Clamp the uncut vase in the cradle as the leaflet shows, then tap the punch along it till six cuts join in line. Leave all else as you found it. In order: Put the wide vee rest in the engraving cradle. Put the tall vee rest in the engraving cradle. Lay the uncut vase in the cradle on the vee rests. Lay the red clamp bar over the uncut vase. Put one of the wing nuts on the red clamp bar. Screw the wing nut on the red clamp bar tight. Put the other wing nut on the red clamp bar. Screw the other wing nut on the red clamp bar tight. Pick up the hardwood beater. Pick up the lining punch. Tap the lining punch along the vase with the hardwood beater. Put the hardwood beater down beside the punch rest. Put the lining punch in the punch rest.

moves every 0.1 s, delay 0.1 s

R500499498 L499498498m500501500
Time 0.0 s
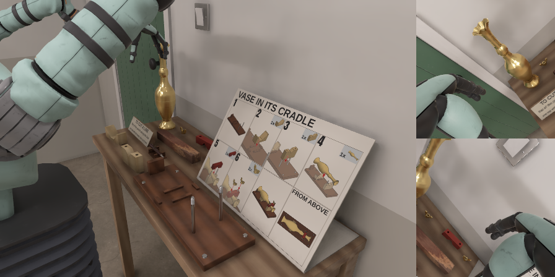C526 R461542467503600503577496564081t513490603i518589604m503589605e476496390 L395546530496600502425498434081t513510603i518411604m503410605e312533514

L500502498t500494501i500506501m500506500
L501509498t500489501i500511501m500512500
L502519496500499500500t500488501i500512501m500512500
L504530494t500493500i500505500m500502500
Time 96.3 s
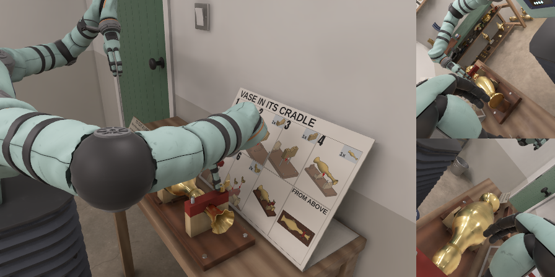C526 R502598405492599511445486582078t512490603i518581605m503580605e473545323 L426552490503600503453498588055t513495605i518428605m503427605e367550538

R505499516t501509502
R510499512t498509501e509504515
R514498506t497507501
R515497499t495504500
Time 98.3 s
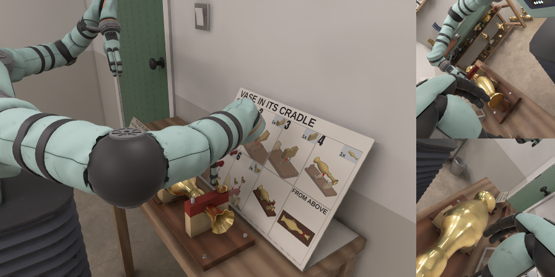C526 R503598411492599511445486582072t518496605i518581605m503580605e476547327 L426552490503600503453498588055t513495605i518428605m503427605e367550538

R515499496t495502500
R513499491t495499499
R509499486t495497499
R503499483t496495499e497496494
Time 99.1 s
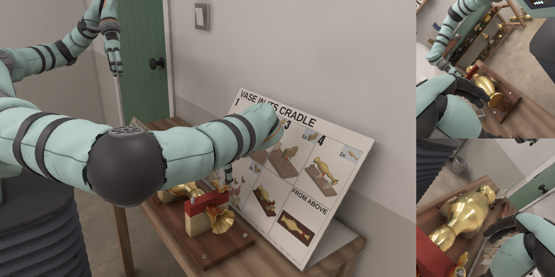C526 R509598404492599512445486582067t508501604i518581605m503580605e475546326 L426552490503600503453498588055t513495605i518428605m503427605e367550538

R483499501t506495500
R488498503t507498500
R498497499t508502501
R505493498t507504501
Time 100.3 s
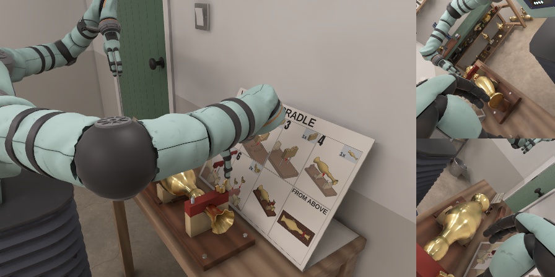C526 R509589402492599512445486582070t513498604i518581605m503580605e474542324 L426552490503600503453498588055t513495605i518428605m503427605e367550538

R501502498499495498500t500504500i500496500m500498500
R503507495497489497500t500510500i500491500m500492500
R503511492495484496500t499513500i500487500m500488500
R503515491495483495500t499513500i500487500m500488500
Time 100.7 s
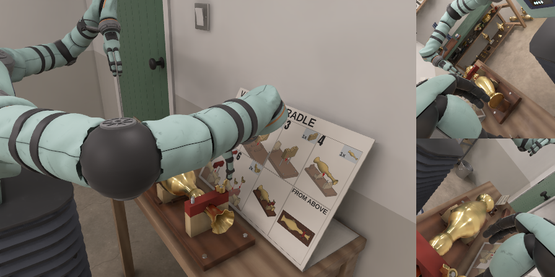C526 R510590401493599509438489577064t513501604i518577605m503578605e475543326 L426552490503600503453498588055t513495605i518428605m503427605e367550538

R502515494496489497500t500512500i500488500m500488500
R500514498498495499500t500503500i500498500m500499500
R499511499t501512498i499492499m500496499
R498507500t500501500i500497500m500496500
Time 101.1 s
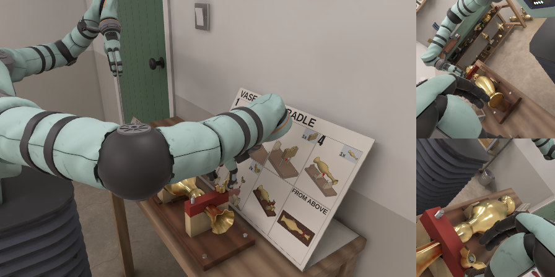C526 R511598399496600503425495566037t513515604i518563605m503565606e477547330 L426552490503600503453498588055t513495605i518428605m503427605e367550538

R498502500500500499500t500503500
Rt500501500i500499500m500499500
Rt501515497i500490498m500496499
Rt500502500i500498500m500498500
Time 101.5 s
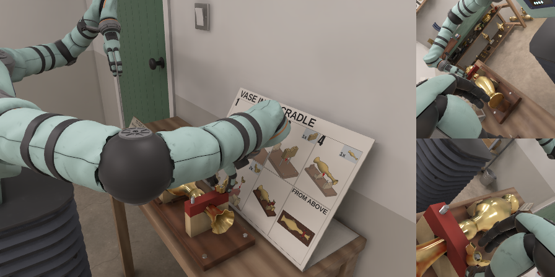C526 R511600399497600503424496565030t513518604i518560605m503561605e477548330 L426552490503600503453498588055t513495605i518428605m503427605e367550538

Rt500498501
Ri500499501m500496500
Rm500495500
Ri500496500m500495500
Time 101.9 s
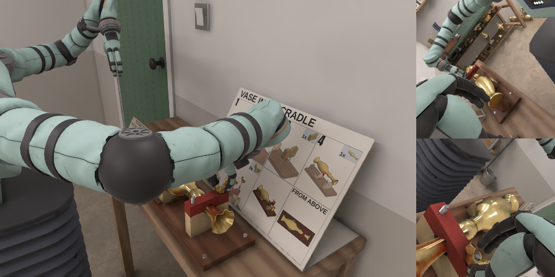C526 R511600399497600503425496565025t513521604i518557605m503559605e477548330 L426552490503600503453498588055t513495605i518428605m503427605e367550538

Ri500495500m500495500
Ri500495500m500495500
Ri500495500m500495500
Ri500495500m500495500
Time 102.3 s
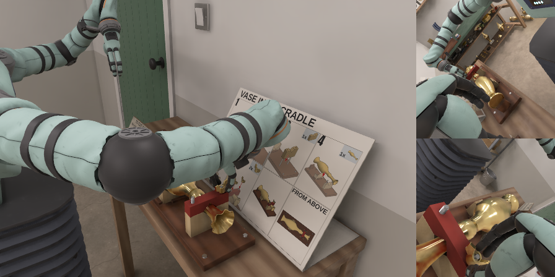C526 R511600399497600503425496565020t513520605i518551605m503552605e477548330 L426552490503600503453498588055t513495605i518428605m503427605e367550538

Ri500495500m500495500
Ri500500499m500495500
Ri500501500m500495500
Rt500503499i500497499m500499499
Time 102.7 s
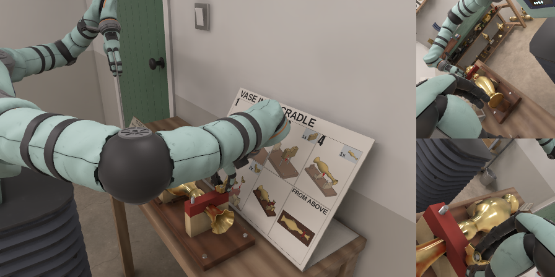C526 R511600399497600503425496565015t513519605i518548606m503547605e477548330 L426552490503600503453498588055t513495605i518428605m503427605e367550538

Rt501513497i499490497m500498498
Rt502523493i499483494m500495497
Rt503530488i498479490m501492496
Rt503524491i498481491m500494497
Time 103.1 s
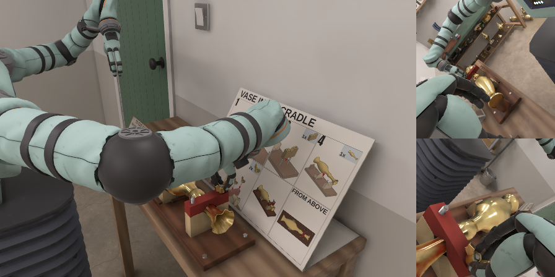C526 R511600399497600503425496565008t513525604i519546605m503543604e477548330 L426552490503600503453498588055t513495605i518428605m503427605e367550538

R499499499500502500500t503519493i496484493m500496498
R499499500500516500500t504520493i498483492
R499499500500530500500t504523491i499480491m501495498e490489483
R499499500500535500500t505526489i499478489m501494497
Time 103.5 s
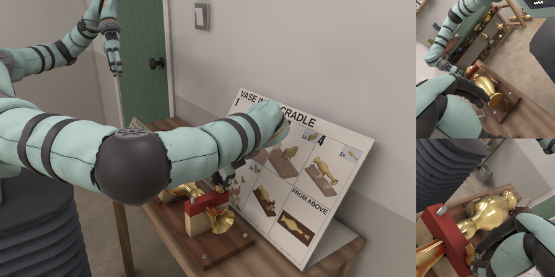C526 R511600399497600503432496573006t512526604i517546606m503542603e476547327 L426552490503600503453498588055t513495605i518428605m503427605e367550538

R499499500500536500500t504524491i500480491m500496498
R498499500500537500500t506526489i499479490m500495497
R498499500500537500500t507528487i498479489m500494496
R498500500501537500500i498480489
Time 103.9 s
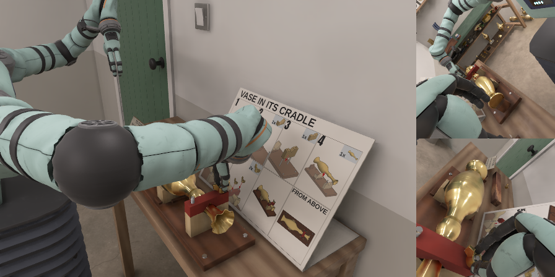C526 R513600397499600503480497598005t509526604i518545606m503542604e469540319 L426552490502600503453498588055t513495605i518428605m503427605e367550538

R497500500501537500500t509528487
R497499500500537500500m501494497
R497500500500536500500
R496500500500533500500
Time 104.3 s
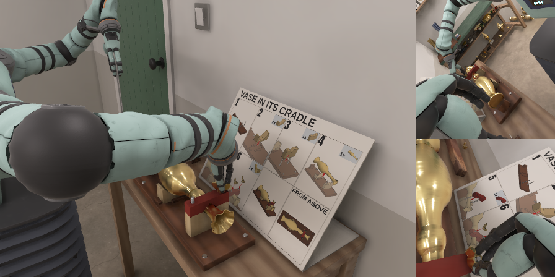C526 R513600393501600503536497593005t508526603i518545605m503543604e464534314 L427552490502600503453498588055t513495605i518428605m503427605e367550538

R495500501500530500500t512527488m500492496
R495500502500528500500
R495500502500526500500
R496500502500523500500
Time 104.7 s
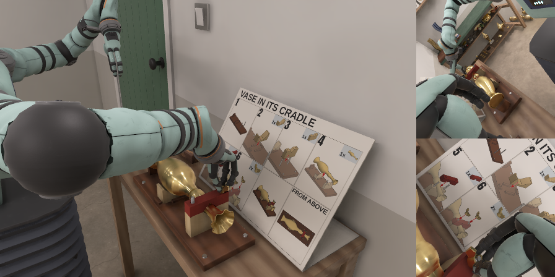C526 R512600391503600503575496567005t508527603i518545605m502543604e464533314 L427552490502600503453498588055t513495605i518428605m503427605e367550538

R496500502500519500500
R496500502500510500500t513527488i498479489
R496500502500503500500
hold
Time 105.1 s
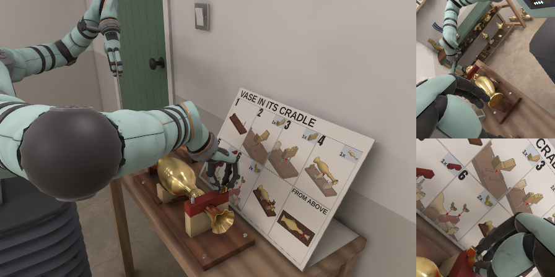C526 R511600390504600502589496545005t508527603i518545606m502543604e466535316 L427552490502600503453498588055t513495605i518428605m503427605e367550538

hold
R496499503500494501500t510521493i498483492m502494497
R496499503500488501500t504507498i499494498m501498499
R496499502500483500500t500499500i500501500m500501500
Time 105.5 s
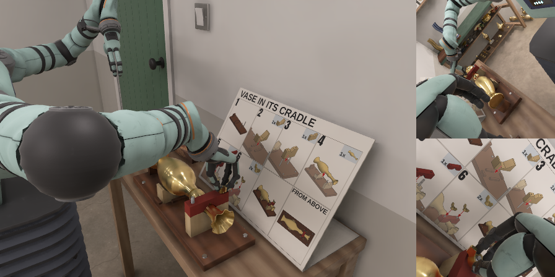C526 R511600390503600502588496547005t509527603i518545606m502543604e466535315 L427552490502600503453498588055t513495605i518428605m503427605e367551538

R496499503500480500500i501501500m499502500
R496494503499483500500t500498500i500501499m499503500
R497487502500489500500t500498500i500501499m499503500
R498480501500494500500t501495500i500506500m500507500
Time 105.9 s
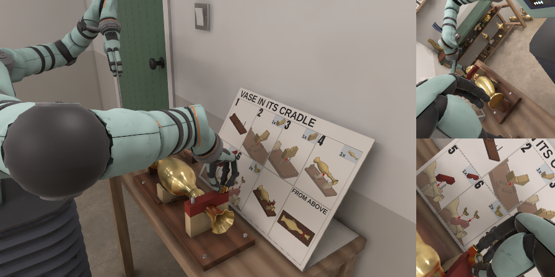C526 R511599392503600503573496568009t509525603i518548606m501546604e464533314 L426552490502600503453498588055t513495605i518428605m503427605e367551538

R499477499t502490500i500513500m500513500
R500479499t503490501i500514500m501513501
R499484499t503494501m501511501
R499491500t502499501m502506501
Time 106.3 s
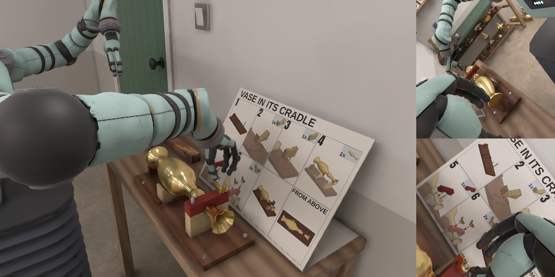C526 R511590392502600503569496572028t511517604i518558605m501556604e461530313 L426552490503600503453498588055t513495605i518428605m503427605e367550538

hold
hold
hold
hold
R499499501501496500500t500498500i499502500m500502500
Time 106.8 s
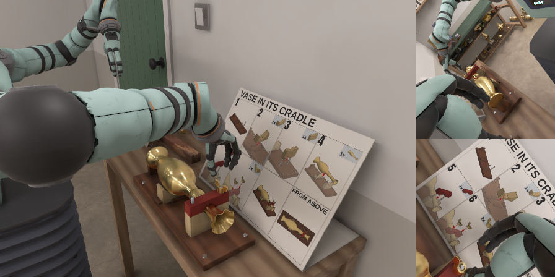C526 R511588392502600503569496572034t512516605i518563605m503562605e461529313 L426552490503600503453498588055t513495605i518428605m503427605e367550538

R499499502501490500500t500493500i499507500m500508500
R499499504501482499500t500487500i500512500m500513500
R498499507502474499500t500484500i500516500m500516500
R498500508503467500500
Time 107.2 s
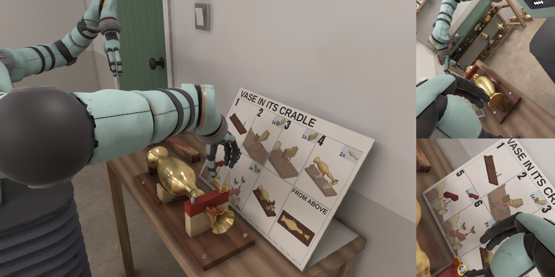C526 R512589394502600504557495582046t512510605i518569605m503569605e461530313 L426552490503600503453498588055t513495605i518428605m503427605e367550538

R499500509503462500500
R500500510504460499500e518515515
R499500510504460499500e521517520
R498500510504462500500e521521522
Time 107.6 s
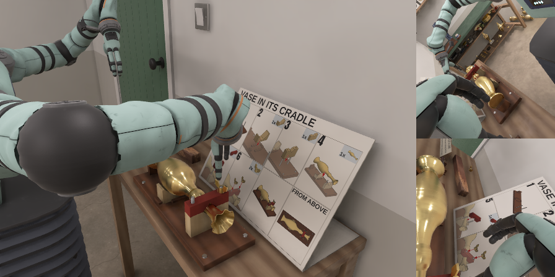C526 R513590400499600509506491599070t512498605i518581605m503580605e467535317 L426552490503600503453498588055t513495605i518428605m503427605e367550538

R499501509503465500500e521525524
R499503507502472499500e517520522
R499505505502480500500e512514518
R499507503501488500500
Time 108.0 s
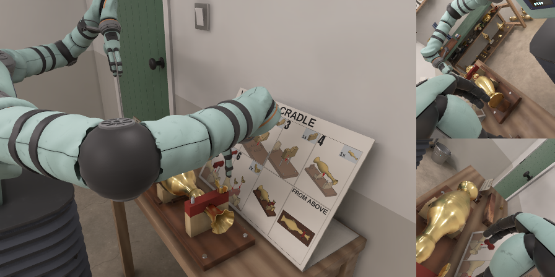C526 R512591407493599513455486588070t512498605i518581605m503580605e475544326 L427552490502600503453498588055t513495605i518428605m503427605e368551538

R498510501500495500500
R498510500
R499508500
R499506500
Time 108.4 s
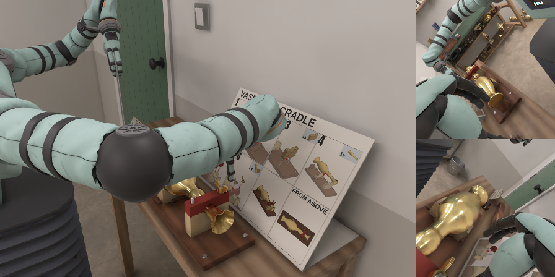C526 R512595408491599513445484582070t512498605i518581605m503580605e477547329 L426552490503600503453498588055t513495605i518428605m503427605e367551538

R498503500
hold
hold
R501499494
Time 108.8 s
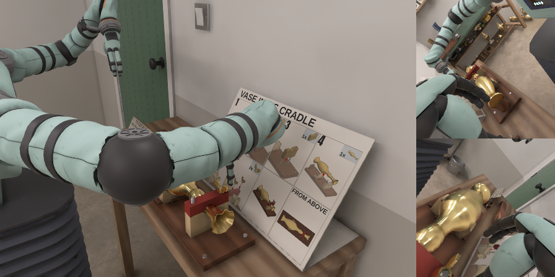C526 R512597408491599513446485583070t512498605i518581605m503580605e477548329 L426552490503600503453498588055t513495605i518428605m503427605e367551538

R502499487
R498499485500499499500
R492499486
R487498490
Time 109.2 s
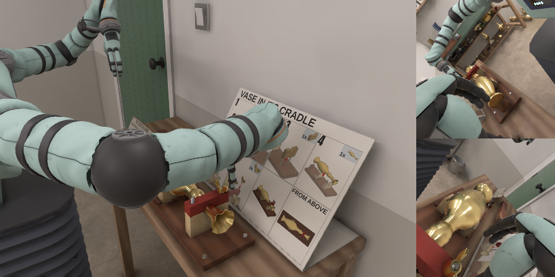C526 R512598404492599513445485582070t512498605i518581605m503580605e476547327 L426552490503600503453498588055t513495605i518428605m503427605e367551538

R485498493
R484498499t502500500
R485498503t503500500
R494498500t504501500
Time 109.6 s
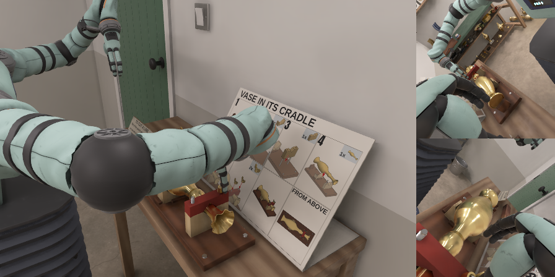C526 R506598401492599513445485582071t510497604i518581605m503580605e473545322 L426552490502600503453498588055t513495605i518428605m503427605e367551538

R504497497
R508491498t504503501
R508484499t501501500
R506479500t499500500
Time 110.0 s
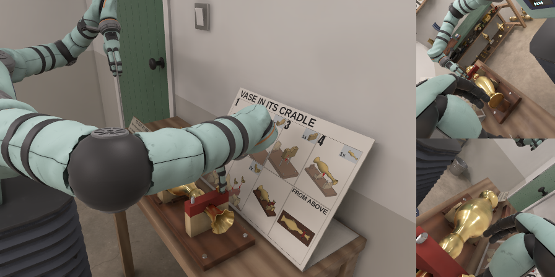C526 R507596401492599513445485582070t514498604i518581605m503580605e473544322 L426552490503600503453498588055t513495605i518428605m503427605e367551538

R504478501
R503485501
R503494500
R501498500
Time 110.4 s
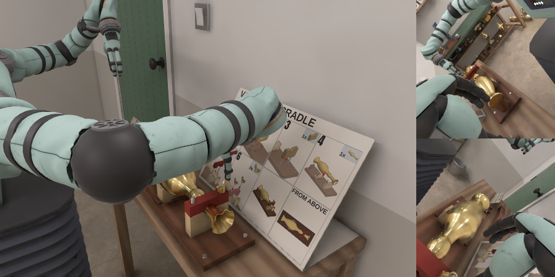C526 R510588401492599513445485582070t513498604i518581605m503580605e473543323 L426552490503600503453498588055t513495605i518428605m503427605e367551538

hold
hold
R499500498499495499500t500503500i500498500m500497500
R500503497498489498500t500509500i500492500m500492500
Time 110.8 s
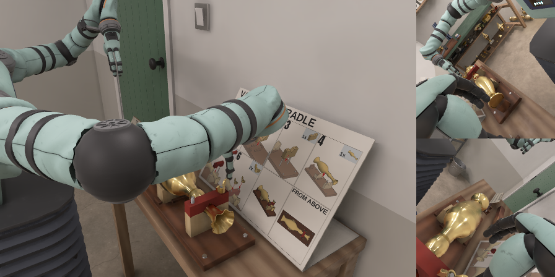C526 R510588401492599513445485582070t513498604i518581605m503580605e474543324 L426552490503600503453498588055t513495605i518428605m503427605e367551538

R501507496496481497500t500512500i500488500m500488500e511514517
R502510495495476496500t500512500i500489500m500488500e512519520
R501512496496478496500t500512500i500489500m500488500e510516518
R500513498497484497500t500501500i500499500m500499500
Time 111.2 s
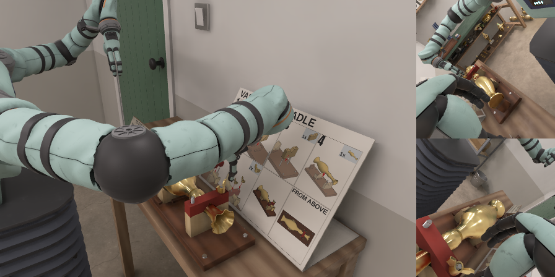C526 R510592400494600506425491565049t513509604i518570605m503570605e477548329 L426552490503600503453498588055t513495605i518428605m503427605e367550538

R499512499498491498500t500508499i500495499m500498499
R498511499t499500500i500497500m500497500
R498509499t500504500i500495500m500495500
R499505500t500503500i500496500m500495500
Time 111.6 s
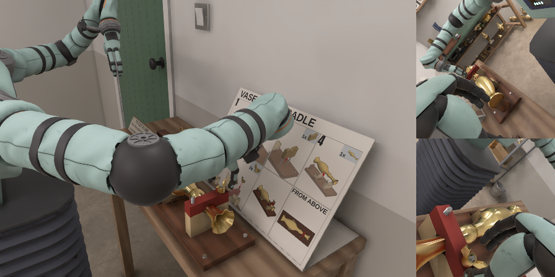C526 R510598400496600502415495553036t513516604i518564605m503565605e479551333 L426552490503600503453498588055t513495605i518428605m503427605e367550538

R499502500t501512498i500493499m500497499
Rt500501500i500498500m500499500
Rt500506499i500496499m500497499
Rt499496501i500502501m500500501
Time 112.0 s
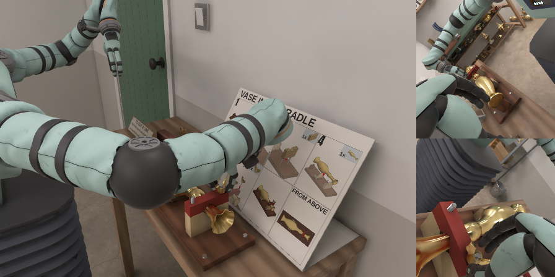C526 R510600400496600502415495553025t513522604i518558605m503560605e479552333 L426552490503600503453498588055t513495605i518428605m503427605e367551538

Rt499500500i500499500m500498500
Rt500502501i500497501m500496501
Ri500495500m500495500
Rt500504500i500495500m500495500
Rt500505500i500494500m500494500
